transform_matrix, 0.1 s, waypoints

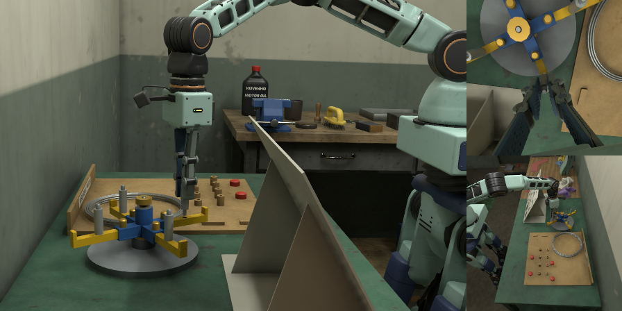R 608 138 969, 0 0 -100, 38 -92 0, 14. Base. Camera 640 1147 1249, -12 -97 -21, -99 11 4
matrix: 0.925 0.381 0.003 0.608 0.381 -0.925 0.002 0.138 0.004 -0.001 -1.000 0.969; gripper: 0.014
base: 0.000 0.000 0.000

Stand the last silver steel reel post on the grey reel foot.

matrix: 0.925 0.379 -0.001 0.608 0.379 -0.925 -0.003 0.137 -0.002 0.002 -1.000 0.966; gripper: 0.007
